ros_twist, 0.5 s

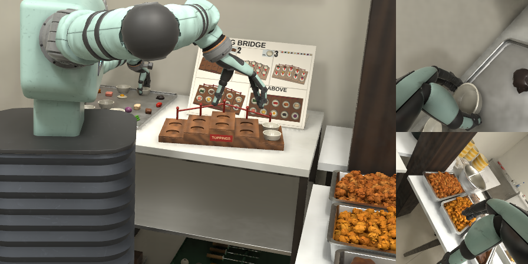R 390 -209 284, 0 0 -100, 100 0 0, 81, tips 13 -10 103, 18 89 104, 3 89 105. L 181 808 25, 0 0 -100, -36 -93 0, 47, tips 13 -10 104, 18 -71 106, 3 -70 105. Base. Camera 188 -1416 641, 9 94 -33, 100 -8 4

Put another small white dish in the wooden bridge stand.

right_twist: {linear: {x: 0.000, y: 0.000, z: 0.000}, angular: {x: 0.00, y: 0.00, z: 0.00}}
right_gripper: {position: 0.081}
right_thumb: {thumb_x: 0.000, thumb_y: 0.000, thumb_z: 0.000}
right_index: {index_x: 0.000, index_y: 0.000, index_z: 0.000}
right_middle: {middle_x: 0.000, middle_y: 0.000, middle_z: 0.000}
left_twist: {linear: {x: 0.001, y: 0.001, z: 0.043}, angular: {x: 0.00, y: 0.00, z: 0.00}}
left_gripper: {position: 0.032}
left_thumb: {thumb_x: -0.001, thumb_y: -0.002, thumb_z: 0.000}
left_index: {index_x: 0.000, index_y: 0.002, index_z: -0.001}
left_middle: {middle_x: 0.000, middle_y: 0.002, middle_z: -0.001}
cmd_vel: {linear: {x: 0.000, y: 0.000}, angular: {z: 0.000}}
